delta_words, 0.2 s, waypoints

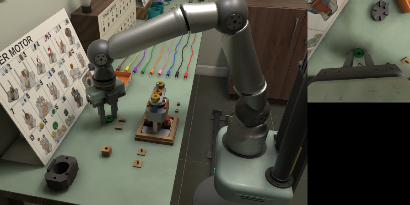R -145 581 734, 0 100 0, 79 0 61, 31. Camera 597, 0 58 81, 100 0 0

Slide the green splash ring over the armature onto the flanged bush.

R right 5 up 35 near 2 cw 1 close 6
